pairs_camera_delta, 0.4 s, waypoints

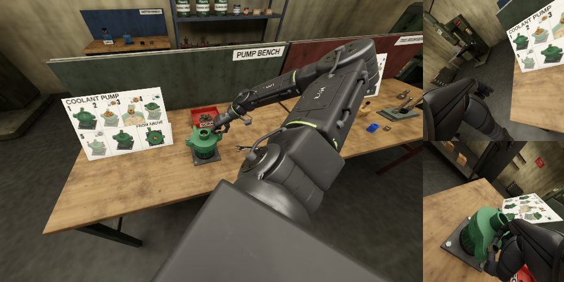R 36 -36 678, -7 63 78, -99 5 -14, 5, tips 14 25 90, 17 50 91, 6 37 54, -8 34 49, -18 34 44. L -477 108 298, 0 68 74, 83 42 -38, 81, tips 13 10 103, 18 -89 104, 3 -90 105, -11 -90 102, -24 -88 86. Base. Head -56 48. Camera 599, 0 -67 -74

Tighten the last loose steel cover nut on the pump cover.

R: position x=+4 y=+0 z=+0 rotation rx=-5.9 ry=+35.3 rz=+42.9 grip=-5 thumb thumb_x=+1 thumb_y=+7 thumb_z=-3 index index_x=+0 index_y=-7 index_z=-4 middle middle_x=+0 middle_y=+0 middle_z=-2 ring ring_x=+0 ring_y=+1 ring_z=-1 little little_x=+0 little_y=+1 little_z=-1 | L: position x=+0 y=+0 z=+0 rotation rx=+0.1 ry=+0.0 rz=+0.0 | base forward=+0 left=+0 turn_left=+0.0 | head pan=+0.1 tilt=+0.0
